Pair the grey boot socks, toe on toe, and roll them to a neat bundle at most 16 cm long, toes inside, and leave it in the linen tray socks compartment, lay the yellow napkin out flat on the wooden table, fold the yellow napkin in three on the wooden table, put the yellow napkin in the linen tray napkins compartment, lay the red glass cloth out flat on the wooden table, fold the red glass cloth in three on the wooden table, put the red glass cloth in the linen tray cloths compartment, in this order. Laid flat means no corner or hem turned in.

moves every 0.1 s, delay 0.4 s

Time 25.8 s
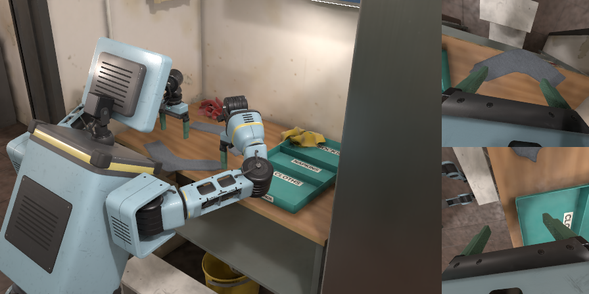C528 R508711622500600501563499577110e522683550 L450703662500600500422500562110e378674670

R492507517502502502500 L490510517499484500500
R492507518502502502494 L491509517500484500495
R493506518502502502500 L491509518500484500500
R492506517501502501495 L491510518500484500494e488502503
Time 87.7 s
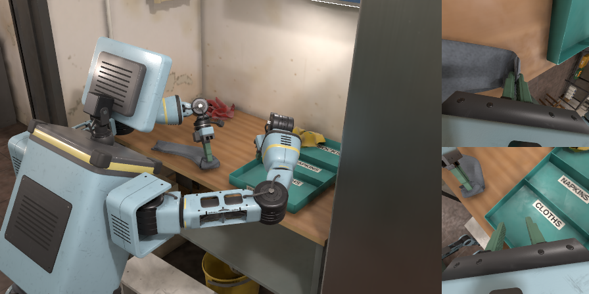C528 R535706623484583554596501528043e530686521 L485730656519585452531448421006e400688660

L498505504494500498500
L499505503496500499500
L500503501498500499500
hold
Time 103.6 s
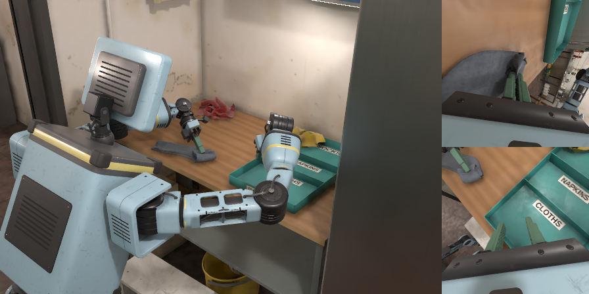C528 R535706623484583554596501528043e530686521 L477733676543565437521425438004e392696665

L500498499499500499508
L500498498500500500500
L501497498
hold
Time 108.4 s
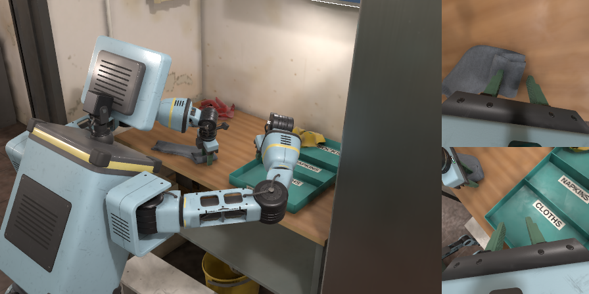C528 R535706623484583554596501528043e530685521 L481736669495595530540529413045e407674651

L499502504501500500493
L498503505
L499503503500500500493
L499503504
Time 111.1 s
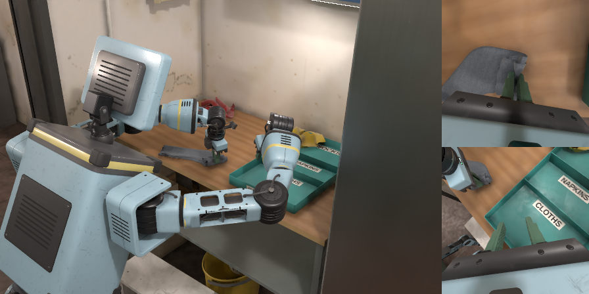C528 R535707623484583554596501528043e530685521 L491734663499598521543519412007e415677644

L495494506489492492500
L494495507490491492500
L494495507490491492500
L493496507489491492500
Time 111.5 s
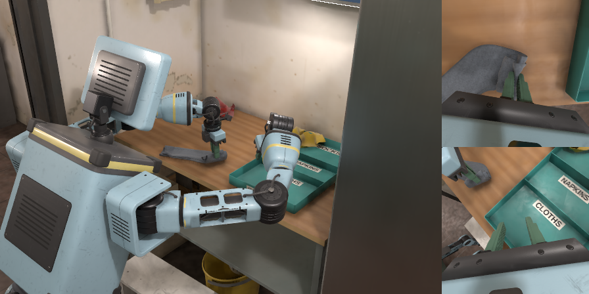C528 R535706623484583554596501528043e530685521 L491730665508599507550502414007e409676650

L493497507489491492500
L493498508490491492500
L492500508491491492500
L492501508491491492500
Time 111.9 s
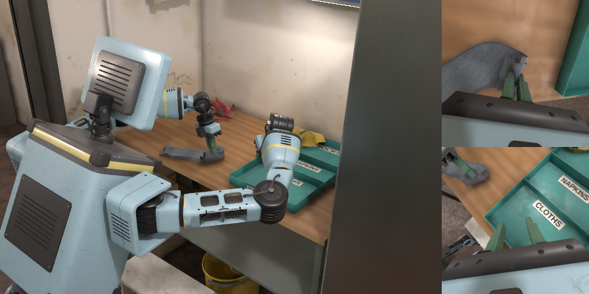C528 R535707623484583554596501528043e530685521 L488727668522597491561479424007e400677658

L491502508491490492500
L491503508491490492500
L490503509491490492500
L490503509491490492500e472509510
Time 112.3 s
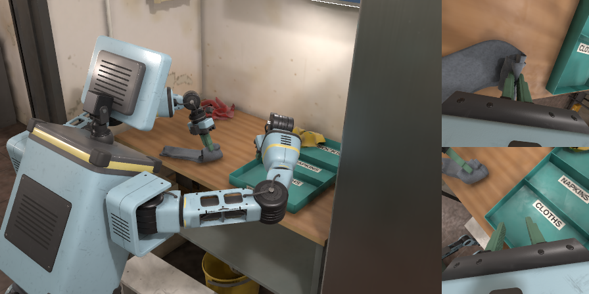C528 R535707623484583554596501528043e530685521 L485726671535592481567461437007e390680666

L489504509492490491500
L488506509493491491500
L488508509493492491500
L490508508494493492500
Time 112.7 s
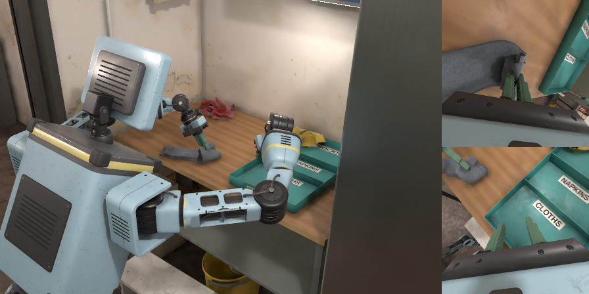C528 R535707623484583554596501528043e530685521 L481727675549583476570445453007e378685671

L491508507495494493500
L493506505496495495500
L495505503497496497500
L498502501
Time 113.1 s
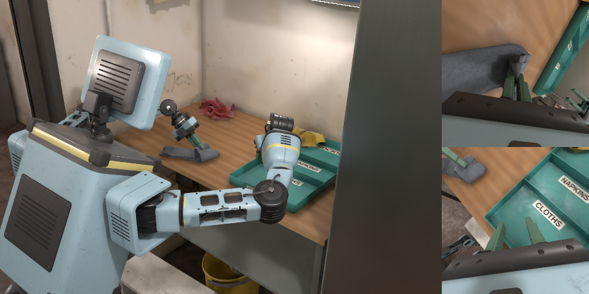C528 R535707623484583554596501528043e530685521 L476729678562575475567433468007e366690675

L500501501500500499500
hold
L500500500
hold
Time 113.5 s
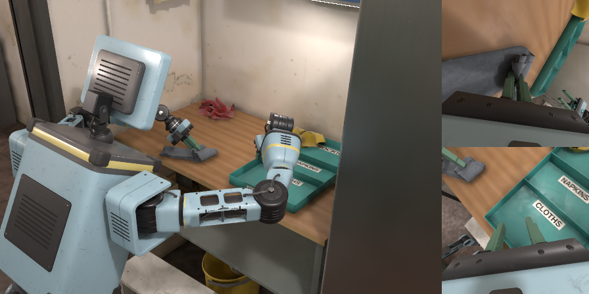C528 R535707623484583554596501528043e530685521 L472732681571566476563425479007e359694676

hold
L501499500500500500503
L502498500500500500513
L502497499
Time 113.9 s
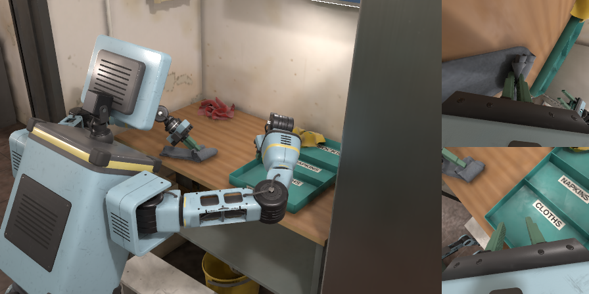C528 R535707623484583554596501528043e530685521 L472732681571566476562425479007e358695676

L502497499
hold
hold
L496497501501500502500
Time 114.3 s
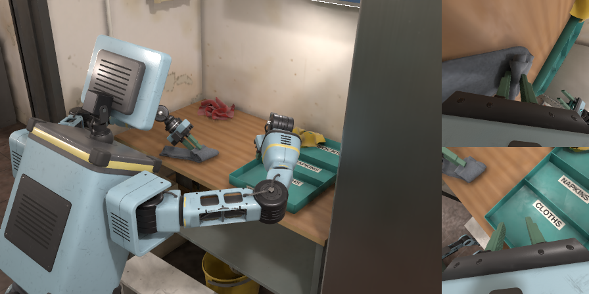C528 R535707623484583554596501528043e530685521 L473732681571566476562425479020e359695676

L492493503502500505500
L489489504503501508500
L489488504504502511500
L493489502506502512500
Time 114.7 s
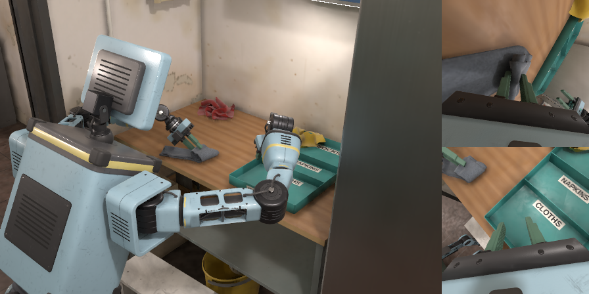C528 R535707623484583554596501528043e530685521 L473731681571566476563425479020e359694676

L498491500507502513504
L500492500508502513500
L501492500509502513505
L501493499509502513500
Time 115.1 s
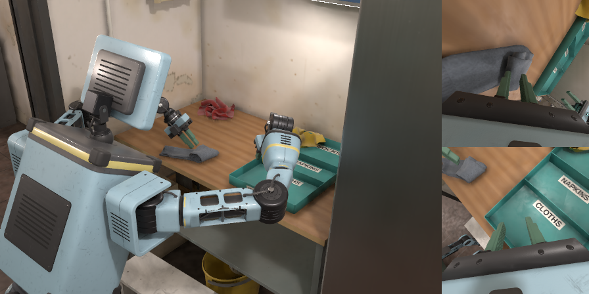C528 R535707623484583554596501528043e530685521 L469726682561576479571435474020e359688676

L501493499509501513507
L502493498509501513500
L504494497509502513508
L505495497509502513500
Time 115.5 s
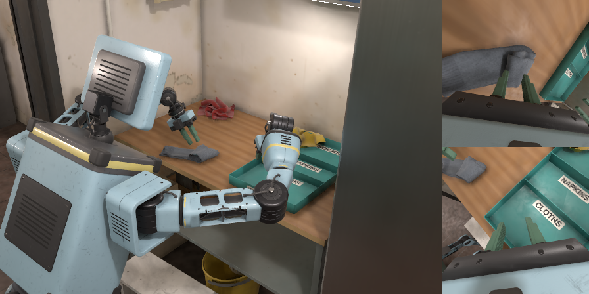C528 R535707623484583554596501528043e530685521 L469723682545588487581454465029e367680674

L506496497509502513509
L507497496509502513500
L509498495509502512509
L510498494508501511500
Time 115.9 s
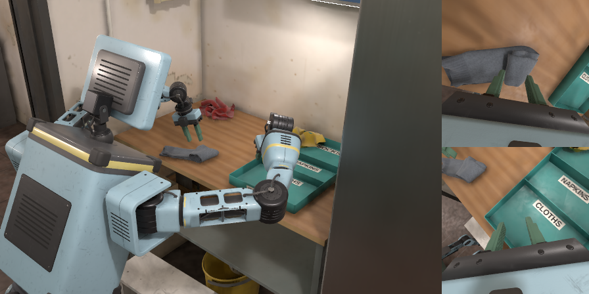C528 R535707623484583554596501528043e530685521 L470720681526596499587476458044e378672670

L509498494507501511504
L508499495506501509500
L506500496504501505500
L503500498502501503500
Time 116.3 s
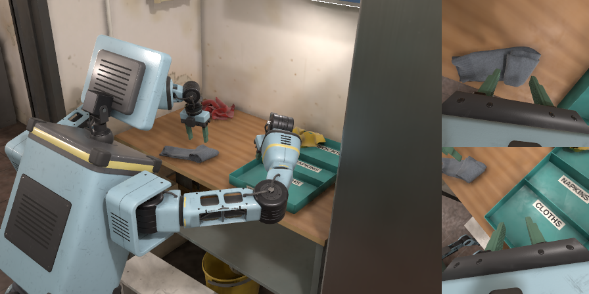C528 R535707623484583554596501528043e530685521 L473719679508599511589498454062e391668663

L501500500501500501500
L500500500
hold
Re501504502 L500500500500500500503
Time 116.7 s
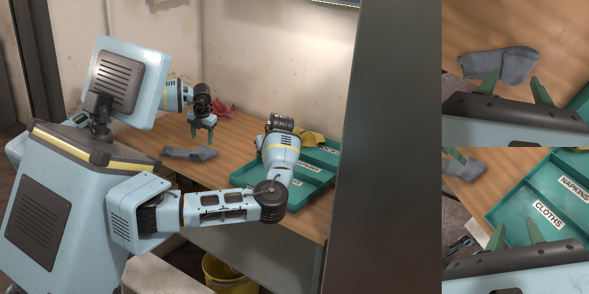C528 R535707623484583554596501528043e530685521 L476718677497598518588511453066e401667655

L503502498500502501500
L506504497501504502491
L510504496503506502500
L511512494504508504492
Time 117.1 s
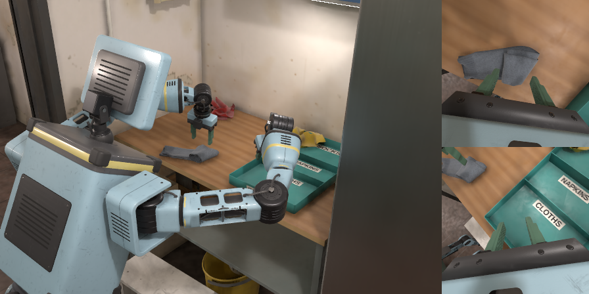C528 R535706623484582554596501528043e530685521 L476718677497598519588512453066e402667654

L511515494505511505500
L510517495505512505500
L506519498504510504500
L502520500503507503500
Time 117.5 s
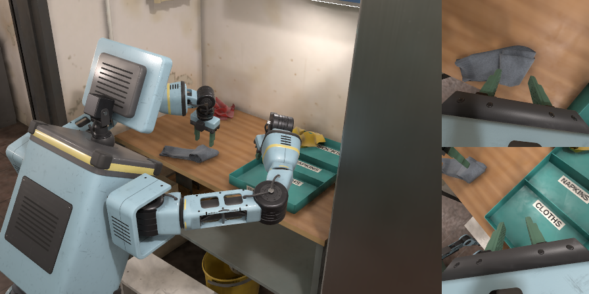C528 R535706623484582554596501528043e530686521 L479720676495598521585515449058e405669652

L498520502
L497518504
L496514504
L497509503500500500493
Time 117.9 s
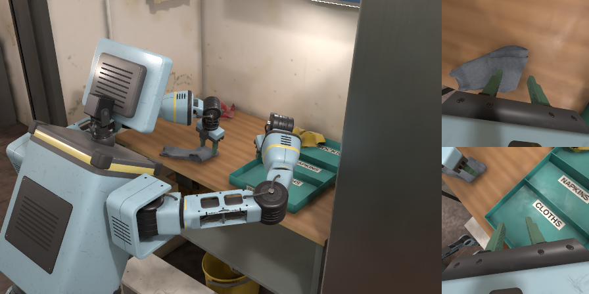C528 R535707623484583554596501528043e530686521 L483728674492595529573525437053e411673648

L497505503
L497503502500500500488
L497502502
L498502502500500500492
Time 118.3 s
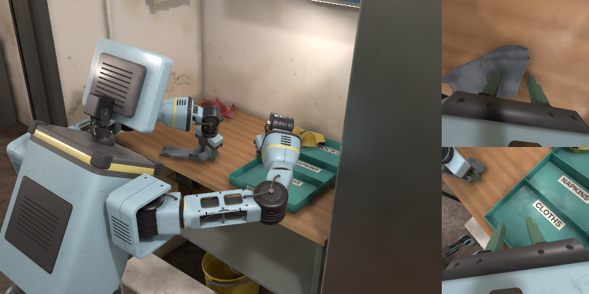C528 R535707623484583554596501528043e530686521 L482735676492595530572526436053e410677650

L498502502
L498503502499500500493
L497503502
L498504502499500500493
